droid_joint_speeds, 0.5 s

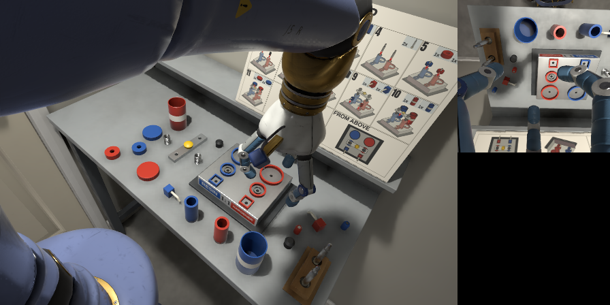R joints -84 -15 -100 104 -15 74 -67, 397 -171 246, -1 0 -100, 57 82 0, 72, tips 0 -50 147, 35 21 147, -35 21 147. Torso joints 530. Base. Camera 105 -231 589, 61 32 -73, 54 -84 8

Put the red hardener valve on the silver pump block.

[-0.37, -0.15, -0.32, -0.01, -0.13, -0.12, 0.70, 0.59, 0.000, 0.014, -0.002, -0.005, -0.003, -0.001, 0.006, -0.003, -0.001, 0.000, 0.000, 0.000, 0.000]
